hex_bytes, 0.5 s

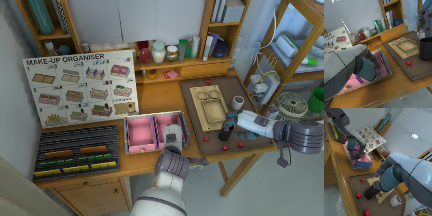R 293 720 453, -22 92 32, -74 -38 55, 16, tips 21 40 153, 30 76 155, 6 77 154. L 89 796 438, 18 94 29, 19 26 -95, 0, tips 21 -50 153, 30 -70 154, 5 -69 156. Base. Camera 1605, 3 79 61, 100 -4 0

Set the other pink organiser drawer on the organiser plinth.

800800800800800800DD78008008008008008008008008008227D776C800800800EDD7FC86A80380179B8027FE791805800800800
